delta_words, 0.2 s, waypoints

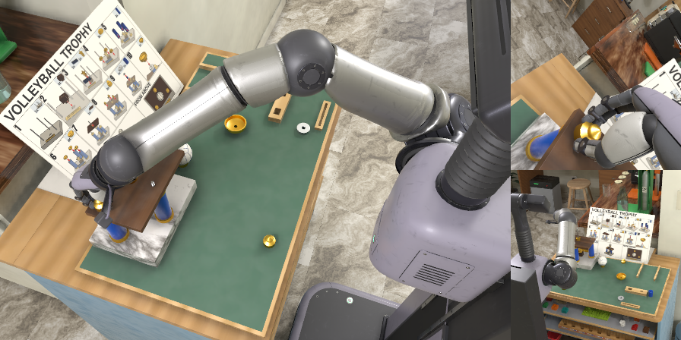R -292 689 397, 0 100 1, -93 -1 36, 17, tips 13 23 104, 20 51 105, 7 54 105, -8 37 47. Base. Camera 866, 0 83 56, 100 1 0

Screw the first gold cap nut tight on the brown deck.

R right 1 up 1 cw 2 close 15t510536482i497484493m497482491r500500500 B500500500
